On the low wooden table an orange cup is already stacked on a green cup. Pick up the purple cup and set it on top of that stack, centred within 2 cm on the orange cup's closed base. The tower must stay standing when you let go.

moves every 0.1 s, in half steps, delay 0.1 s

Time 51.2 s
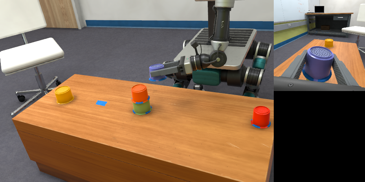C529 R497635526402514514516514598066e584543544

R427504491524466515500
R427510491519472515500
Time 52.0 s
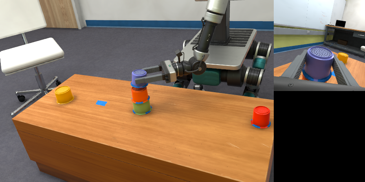C529 R478639524400502491491497600066e580557547

R499510497
R498518496
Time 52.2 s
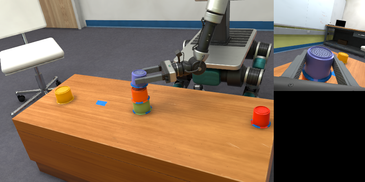C529 R478639524400502491491497600066e580557547

R499520497
R498516499
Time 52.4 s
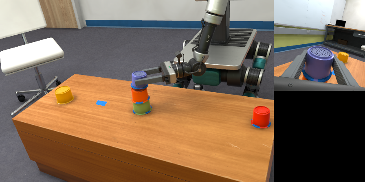C529 R477641524400502491491497600066e580559548

R498510499
R494506498
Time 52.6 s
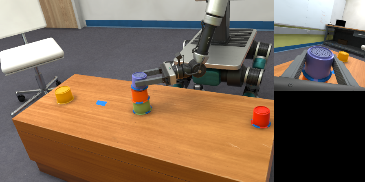C529 R477642524400502491491497600066e580560548

R493502500501500498500
R491502499500500496500
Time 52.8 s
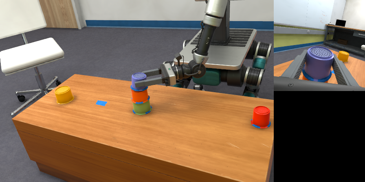C529 R477642524400502491491497600066e579561549

R493504500500500493500
R494508498500500488500
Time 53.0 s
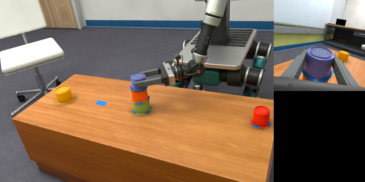C529 R476643523400504491491497600066e579560549

R494510498501500484500
R496512500502500482500
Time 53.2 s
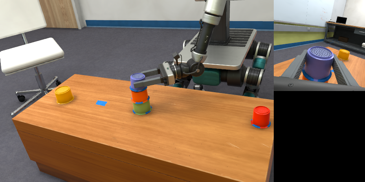C529 R475643523401507491491498600066e578559548

R497510501
hold
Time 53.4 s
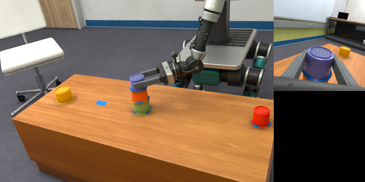C529 R475644523401512491490497599066e578556547

hold
hold
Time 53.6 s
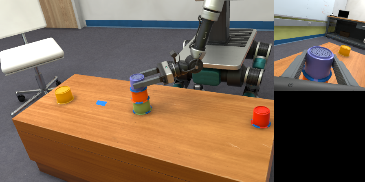C529 R475644523401514491490497599066e577554547

R502504501500502500536
hold
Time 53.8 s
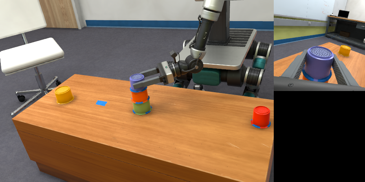C529 R475644523401514491490497599066e577554547

hold
hold
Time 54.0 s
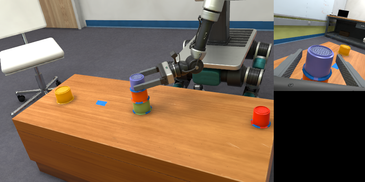C529 R475645523401514492491497600102e577555547

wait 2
R507498500
R521496501
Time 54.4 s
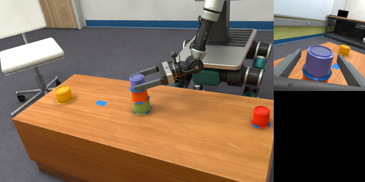C529 R475645523401514492491497600102e577555547

R546492503
R574484507
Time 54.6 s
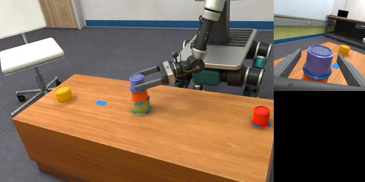C529 R477644524401514492491497600102e578554547

R598478506e557458482
R613470509e561450482
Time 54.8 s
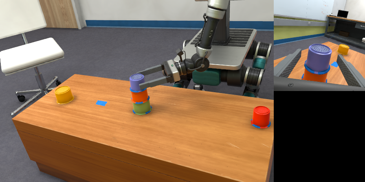C529 R484643524401514491491497600102e582552546

R606468509500500500500e559452486
R587470509
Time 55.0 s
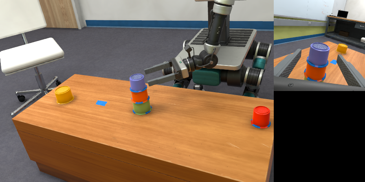C529 R494640525401514491491497600102e587548544

R558480506
R529488502
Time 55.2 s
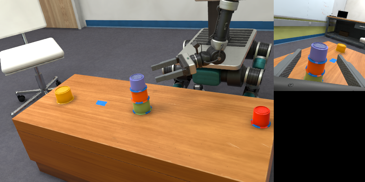C529 R501638526401514491490497599102e592544543

R512496500
hold
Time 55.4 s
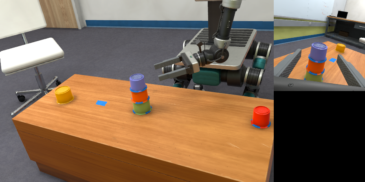C529 R503637526401514491491497600102e594542543

hold
hold
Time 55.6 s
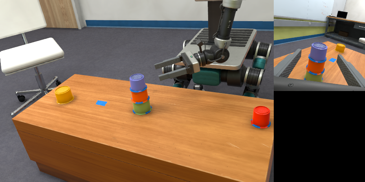C529 R503637526401514491491497600102e594542543

hold
hold
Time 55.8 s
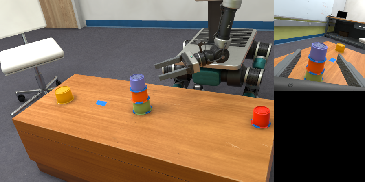C529 R503637526401514491491497600102e594542543

hold
hold
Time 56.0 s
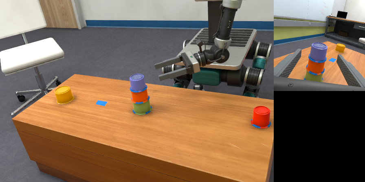C529 R503637526401514491491497600102e594542543

hold
hold
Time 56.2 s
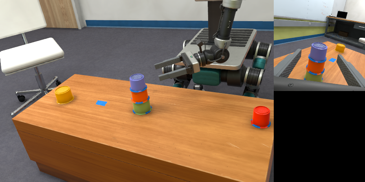C529 R503637526401514491491497600102e594542543

done
